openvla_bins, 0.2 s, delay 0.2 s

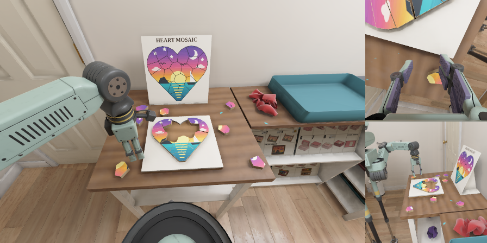R -157 88 474, 0 69 72, 33 68 -66, 52. Base. Head -5 46. Camera 1317, 0 -70 -72

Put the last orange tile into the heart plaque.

115 142 123 130 95 94 112 128 128 128 128 128
